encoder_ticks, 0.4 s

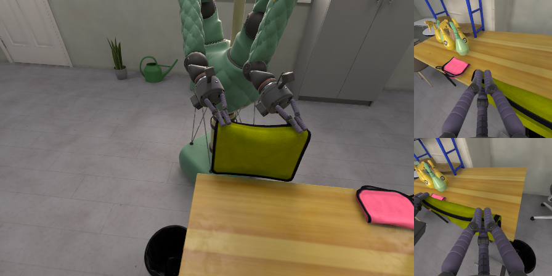R joints -46 49 41 60 135 28 -2, 471 472 939, 27 91 -31, 93 -16 34, 6. L joints 41 -9 49 110 -140 69 -3, 326 619 941, 20 94 -29, 94 -11 32, 5. Torso joints 156. Camera 832 824 1324, -48 -57 -66, -78 63 3
1525,2606,2513,2729,3586,2362,2031,6,2516,1943,2610,3301,455,2839,2009,5,156

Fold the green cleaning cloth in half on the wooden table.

1527,2685,2445,2677,3525,2335,2097,6,2519,1981,2590,3249,459,2810,1987,5,156
